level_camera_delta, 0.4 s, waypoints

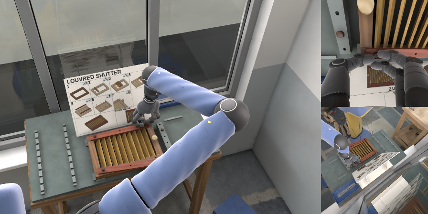R -42 1319 1085, -15 99 2, -94 -14 -31, 0, tips 0 -12 160, 15 17 161, -15 1 157. Base. Camera 1386, 2 74 67, 100 -3 0

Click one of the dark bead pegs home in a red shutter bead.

R511481499500500500521t500488500i500512500m500516501 B500500500
